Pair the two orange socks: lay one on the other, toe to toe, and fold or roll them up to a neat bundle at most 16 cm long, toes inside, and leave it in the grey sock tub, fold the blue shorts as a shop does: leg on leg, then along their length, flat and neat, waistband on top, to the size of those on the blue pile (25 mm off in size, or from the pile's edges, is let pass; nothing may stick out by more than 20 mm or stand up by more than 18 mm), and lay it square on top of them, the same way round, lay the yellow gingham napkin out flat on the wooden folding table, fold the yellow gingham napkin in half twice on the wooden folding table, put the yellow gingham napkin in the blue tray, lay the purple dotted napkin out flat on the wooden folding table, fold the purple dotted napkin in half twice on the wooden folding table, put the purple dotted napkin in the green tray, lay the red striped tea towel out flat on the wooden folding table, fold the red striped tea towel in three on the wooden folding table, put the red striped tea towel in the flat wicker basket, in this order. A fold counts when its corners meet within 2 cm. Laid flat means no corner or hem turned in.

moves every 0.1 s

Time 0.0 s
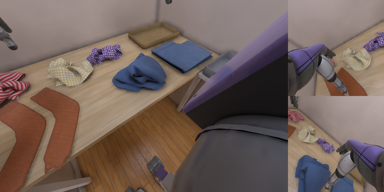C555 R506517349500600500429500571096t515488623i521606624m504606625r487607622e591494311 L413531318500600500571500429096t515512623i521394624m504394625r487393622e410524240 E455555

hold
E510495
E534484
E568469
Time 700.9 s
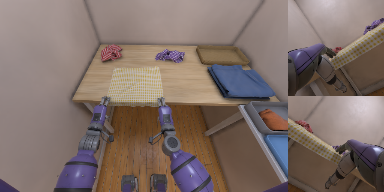C554 R524634322499572569499431572096t515489623i524605625m506605625r490540566e562602208 L447634323500572569501569428096t515511623i524394624m506394625r490460566e445600200 E500554

R500506498 L500506497
R500506499 L500507499
R500506500 L500507500
hold
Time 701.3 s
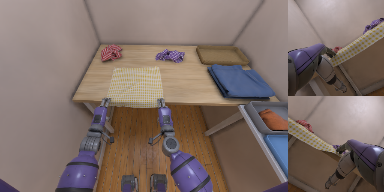C554 R524636322499572570499430572096t515489623i524606624m506607625r490540566e562602208 L447636323500572570501570428096t515511623i524393624m506393625r490460566e445600201 E500554

Li499502501m500502501
hold
Rm500497501 Lm500503501
Ri500498501 Li500503501m500504501
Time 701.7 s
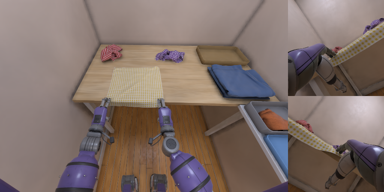C554 R524636322499571570499430571096t515489623i524606624m506607625r490540566e562602208 L447636323500571570501570429096t515511623i524393624m506392625r490460566e445600200 E500554

Li500504501m500504501
Rm500496501 Lm500505501
R500503501i500498501 L500503501
R500503504e503501505 L500503504
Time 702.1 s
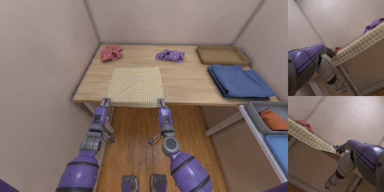C554 R524636322499571570499430571096t515489623i524606624m506607625r490540566e562602208 L447636323500571570501570429096t515511623i524394624m506394625r490460566e445600201 E500554

R500502506i500497501m500496501e505502509 L500503507i500504501m500505501
R500502508 L500503509
R500501507m499495501 L500502508
R500499504 L500499504
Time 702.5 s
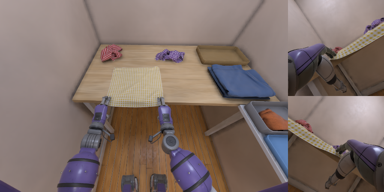C554 R524636325500571570499430571096t515489623i524605625m506606625r490540566e563602211 L447636326500571570501570429096t515511623i524396624m506396625r490460566e445601203 E500554

R500496502 L500496501i499504501
R500493500 L500493500i499505501
R500493499i500501500m500499500 L500493500i500502501m500501500
Ri500502499m501502499 L500495500i500497500m500498500
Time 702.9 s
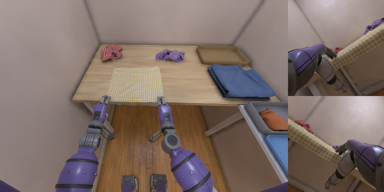C554 R524633324500572569499431572096t515489623i524604625m506602626r490540566e563602210 L447633326500572569501569428096t515511623i523399626m506398626r490460566e444601203 E500554

R500499500m501503499 Li501495499m500497499
hold
hold
Lm500499500
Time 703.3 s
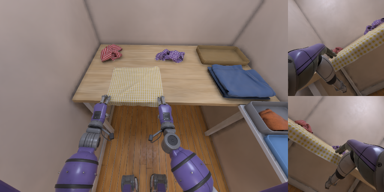C554 R524633324500572569499431572096t515489623i523601626m507605625r490540566e563602210 L447633326500572569501569428096t515511623i524398626m506395625r490460566e444601202 E500554

Li500497499
hold
hold
hold
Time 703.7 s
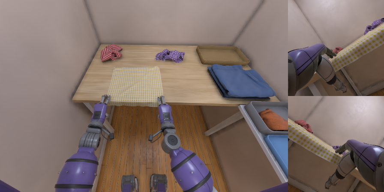C554 R524633324500572569499431572096t515489623i523601626m507605625r490540566e563602210 L447633326500572569501569428096t515511623i524396625m506394625r490460566e444601202 E500554

hold
hold
hold
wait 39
R500497501t500506501i500502499m500498500 L500497501t500495501i500501500m500502500
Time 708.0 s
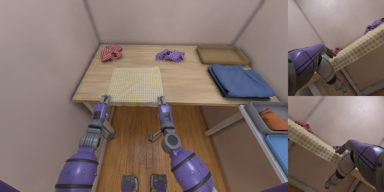C554 R524633324500572569499431572096t515489623i523601626m507605625r490540566e563602210 L447633326500572569501569428096t515511623i524396625m506395625r490460566e444601202 E500554

R500494502t500511501i500496499m500492500 L500494501t500487501i500507500m500508500
R500492503t500515501i500492499m500487500 L500493502t500483501i500510500m500512500
R500492503t500512500i500492499m500487500 L500493502t500486500i500509499m500512500
R500493502t500512500i501491500m500488501 L500493502t500493500i500510499m500512500
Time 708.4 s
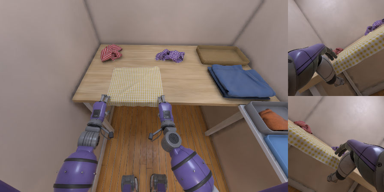C554 R524630326499572569499431572070t515505624i523592625m506590625r490540566e563602211 L447630327500572569501569428070t515493624i524409625m506408625r490460566e443601203 E500554

R500494502t500506500i500489500m500494500 L500493501t500494500i500511500m500512500
Rt500505500i500495500m500495500 Lt501491500i500503500m500502500
R500498501i500496500m500496500 Lt500497500i500502500m500501500
Rt500505500i500499500m500497500 Lt500498500i500502500m500502500
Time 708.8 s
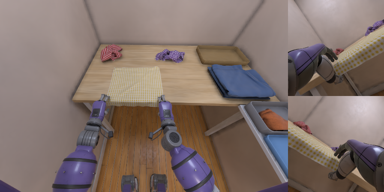C554 R524629326499572569499431572056t515512624i524583626m506583625r490540566e564602211 L447629327500572569501569428057t515487624i524416625m506415625r490460566e443601203 E500554

Rt500501500i500498500 Lt500493500i500506500m500507500r500500498
R500501500t500505500i500497500m500497500r500500499 Lt500501500i500501500m500501500r500500501
R500504500t500498500i500499500m500499500r500499500 L500504500i501500500m500501500r500500501
R500507500r500500501 L500507500t500505500i500499500m500499500r500500501
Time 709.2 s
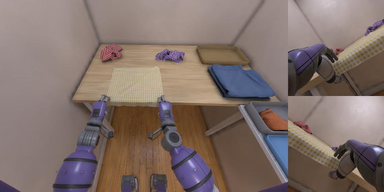C554 R524630326500572569499431572052t515514624i524581626m506581625r490540566e564602211 L447630327500572569501569428054t515487624i524418625m506418625r490460566e443601203 E500554

R500509500i500501500 L500508501
R500508501 L500508502
R500504504 L500505504
R500503507r500500499 L499503507
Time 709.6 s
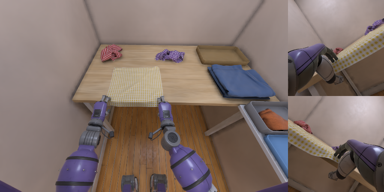C554 R524632327499572570499430572056t515512624i524583626m506583625r490540567e562602212 L447632328500572570501570428056t515488624i524417625m506417625r490460566e444601204 E500554

R500502510 L500502510m500501500
R500502510 L500502510
Ri500499500 L500502506
Li500502500m500502500
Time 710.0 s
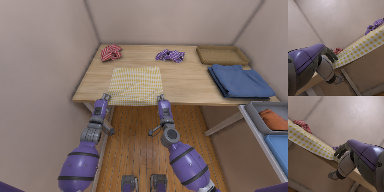C554 R524632330499572570499430572056t515512624i524583625m506583625r490540566e562603214 L447632331500572570501570428056t515488624i524417625m506417625r490460566e444602207 E500554

Ri500498500
Rm500498500
hold
Lm500502500
hold
Lm500503500
R500502501t500504500i500495500m500495500 L500502501t500495500i500505500m500505500
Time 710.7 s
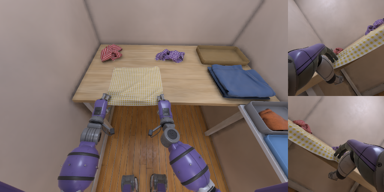C554 R524632330499572570499430572056t515512624i524582625m506583625r490540566e562603215 L447632331500572570501570428056t515488624i524418625m506418625r490460566e444602207 E500554

R500500501t500510500i500490500m500490500 L500500501t500490500i500510500m500510500
R500499502t500512500i500488500m500488500 L500499501t500489500i500512500m500512500
R500499502t500502500i500498500m500498500 L500499501t500499500i500501500m500501500
R500500501t500507499i499495499m500494499r500500499 L500500501t500494499i499504499m500505498r500500498
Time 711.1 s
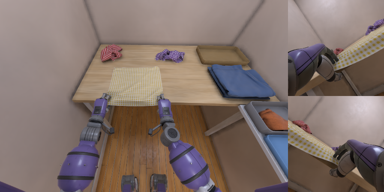C554 R524631331499572570499430572041t515521625i524576626m507577626r490540566e562603215 L447631332500572570501570428042t515480624i524423625m506423626r490460566e443602208 E500554

R501499501t500502500i500494500m500499500r500500501 L500499501t500499500i500505500m500501499r500500499
R501498501t500503500m500499500r500500501 L500498501t500497500i500505500m500501500r500500501
Rt500499500i500499500m500499500 Li500504500m500498500r500500501
R500500500t500508498i499495498m500494498r500500498 L500500500t500497500m500502500
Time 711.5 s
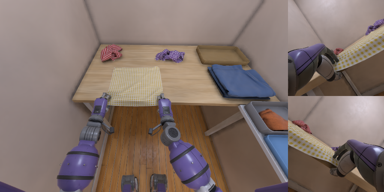C554 R524630331499572569499431572034t515524624i524573626m507574626r490540566e562603215 L447630332500572569501569428036t515476624i524427625m506424625r490460566e443602208 E500554

Rt500501500i500496499m500495499r500500499 Lt500501500i500501500m500501500
Rt500502500i500496500m500498500 Lt500500501i500504500m500504500
Rt501508498i499493499m499496499r500500498 Lm500504500
Rt500498500i500499500m500500501r500500501 Lt500499500i500503500m500504500
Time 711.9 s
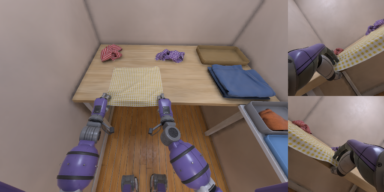C554 R524630331499572570499430572024t516531623i524570625m506570625r490540564e562603215 L447630332500572569501569428033t515476625i524428626m506428625r490460566e443602208 E500554

Ri500499500m500499501 Lt500494499i499504499m500502500
Rm500499501 L500502500t500500499i500503499m500503500
Rt500497501m500498500 Lt500501500
Li500503500m500504500
Rm500497500
hold
Rt500502500i500497500m500496499 Lt500499500i499504500m500504500
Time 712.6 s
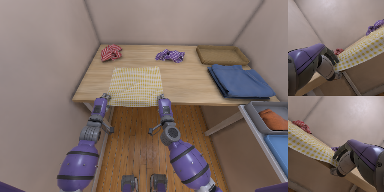C554 R524629331500572570499430572031t515524624i524570625m506570626r490540566e562603215 L447630332500572570501570428031t515475624i524430626m507429626r490460566e443602208 E500554

R500501499t500507500i500492500m500492499 L500501498t500493500i500508500m500509500
R500499498t500508500i500491500m500490499 L500499497t500494500m500504499
R500498496t500505499i499496499m500495499r500500499 L500498497t501492498i499506498m499506497r500500499
R500498496t501512496i499492497m499492497r500500497 L500498497t501486496i498510497m499510496r500500497
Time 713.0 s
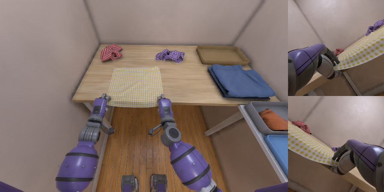C554 R524628330500572570499430572017t515532624i524564625m507565625r490540566e563603215 L447629331500572569501569428017t516467623i524436625m506435624r490460565e443602207 E500554

R500497496t502518494i498489497m499489496 L500496496t502482494i498512497m499511497
R500495496t501516495r500500497 L500496496m500508498r500500497
R500495496r500500497 L500496496i499507498m500505499r500500497
R500496497t501508497i500495498m500494498r500500497 L500497496t500493498i499507498m500503499r500500497
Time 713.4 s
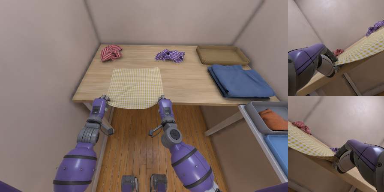C554 R524626328500572569499431572000t516544621i523557624m506558624r490540561e564602213 L447627329500572569501569428000t516455620i523442624m506445622r490460561e443601205 E500554

R500498498t501508497m500493498r500500497 L500497498i499507498r500500497
Rt501509497i499494498r500501497 Lt501493498i499507498m500503500r500499497
Li499508498r500499497
Rt500508497r500501498 Lt501494498
Rt500507498r500501498 Lt500496499i500506498r500499498
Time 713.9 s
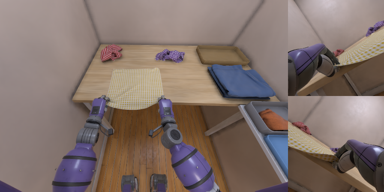C554 R524626328500572569499431572000t516544621i523557624m506558624r490542557e564602213 L447626329500572569501569428000t516455621i523443625m506446623r490459557e442601204 E500554

R500500500t500505499i500495499m500495498 Lt500499500m500500501
Rt500504499i500496499r500501499 Lt500501501i500503499m500499501r500499499
Rt500503499 Lt500503502m500498501r500499500
Rt499501500i500497499m500497499 Lt500503502i500501500r500500501
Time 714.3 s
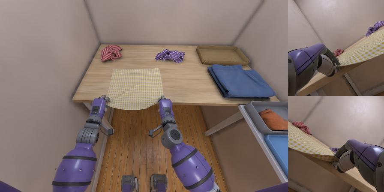C554 R524626328500572569499431572000t517543622i523557625m506557624r490543556e564602213 L447626329500572569501569428000t516458623i524445624m506445624r490457556e442601204 E500554

Rt499499501i500498500 Lt500503501r500501503
Rt499498501i500499500m500499500r500500501 Lr500501504
Rr500499502 Lt499505501i500497501m500498501r500502509
Rt499499500r500499503 Lr500502507
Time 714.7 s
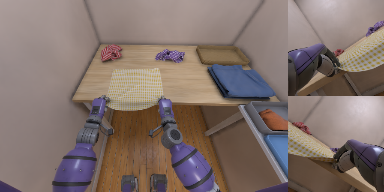C554 R524626328500572569499431572000t516541623i523556625m506556624r490542557e564602213 L447626329500572569501569428004t515462624i524443625m506443625r490460564e442601204 E500554

Rt499498500r500499503 Lr500501505
Rt500498501i500501501r500499503 Lt500502500
Rm500500501r500499503
Rr500499503
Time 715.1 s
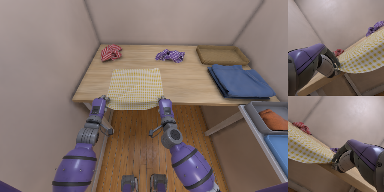C554 R524626328500572569499431572003t515538624i523557626m507556625r490541562e564602213 L447626329500572569501569428008t515465624i524442626m506442625r490460566e442601204 E500554

hold
Ri500499500m500499500r500500502
Rt500503499i500498499m500498499 Lt500497500i500504500m500503500
R500499500t501509497i499495498m499495498r500501500 Lt500495500i500506500m500504500
Rt501516494i499492497m499493496r500500497 L499499500i500506500m500505500
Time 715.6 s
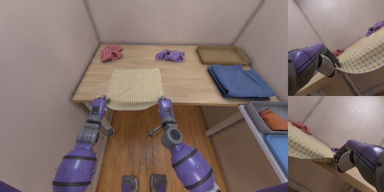C554 R524626328500572569499431572000t516540624i523555625m506555625r490541564e564602213 L447626329500572569501569428003t515463624i524445626m506445625r490460566e442601204 E500554

R500499500t502518493i499492497m499492496r500500497 Lt500496500i500506499m500505500
R500499500r500500497 Lt500496500i500506499m500505500
Rr500500497 Lt500495500i500505499m500505500
Ri498493497 Lt500493500m500505500
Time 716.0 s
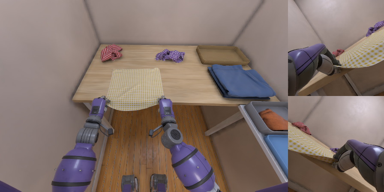C554 R524625328499572569499431572000t516542623i524553624m506553624r490541560e564602213 L447626329500572569501569428000t515461625i525449626m506449626r490460566e442601204 E500554

Rr500501497 Lt501492498i498504499m500504498r500500499
Rm500493497 Lt501483494i497508497m499509495r500500497
Lt502476490i495513495m499512493
Rr500501499 Lt503475490m499513493r500500497
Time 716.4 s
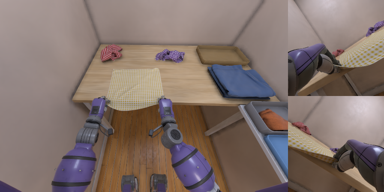C554 R524625328500572569499431572000t516542623i523553624m506553624r490542557e564602213 L447626329500572569501569428000t515460625i525450626m506450627r490460564e442601204 E500554

Lr500500497
Lr500500497
Lr500500497
Lr500499497
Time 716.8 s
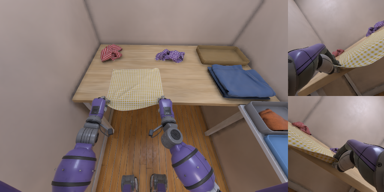C554 R524625328500572569499431572000t516542623i523553624m506553624r490543556e564602213 L447626329500572569501569428000t514460625i524450626m505450626r490460560e442601204 E500554

R499497502 L500496502r500499497
R499491505499500500500 L500490505499500500500
R500484512497500500500 L500484510498500500500r500499498
R500479518496500500500i498492497 L500479515496500500500
